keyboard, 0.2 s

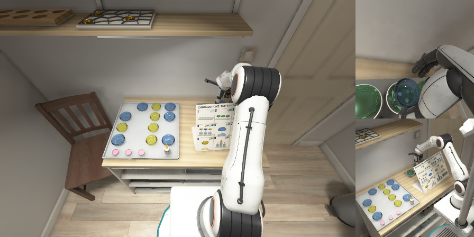R 316 719 772, 0 100 1, 55 -1 83, 96, tips 21 8 177, 33 125 178, 8 125 178, -14 58 93, -30 56 85. Base. Head 0 50. Camera 828, 0 77 64, 100 0 0

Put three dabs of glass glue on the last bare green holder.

> a20 r13 s2 q1 l1
